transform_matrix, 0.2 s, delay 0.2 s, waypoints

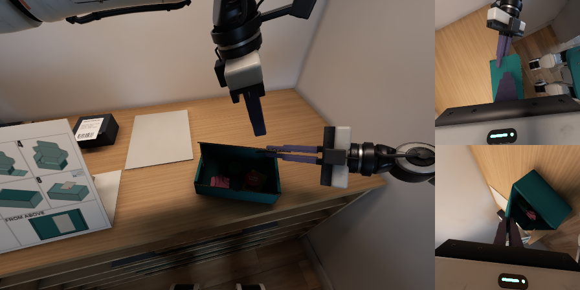R 435 -146 144, 42 82 -39, -75 7 -66, 7. L 413 -90 248, -4 -34 -94, -100 9 1, 0. Base. Head 0 49. Camera 148 0 496, 66 0 -75, 0 -100 0
right matrix: 0.509 -0.749 0.424 0.435 -0.573 0.072 0.817 -0.146 -0.642 -0.659 -0.392 0.144; gripper: 0.007
left matrix: -0.082 -0.996 -0.039 0.413 -0.936 0.090 -0.340 -0.090 0.342 0.009 -0.940 0.248; gripper: 0.000
base: 0.000 0.000 0.000
head: 0.001 0.849

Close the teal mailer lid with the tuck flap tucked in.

right matrix: 0.501 -0.757 0.419 0.436 -0.575 0.071 0.815 -0.149 -0.647 -0.649 -0.400 0.141; gripper: 0.004
left matrix: -0.082 -0.996 -0.035 0.408 -0.933 0.089 -0.349 -0.117 0.350 0.004 -0.937 0.247
base: 0.000 0.000 0.001
